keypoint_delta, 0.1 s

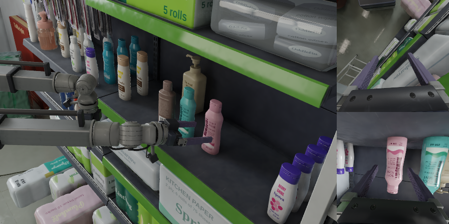R 118 581 807, 85 26 45, -47 0 88, 80. L -269 757 984, 0 100 0, 9 0 100, 80. Camera 1872, 2 53 84, 100 -3 0

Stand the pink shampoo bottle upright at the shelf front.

R527500519500500500500500500 L500500500
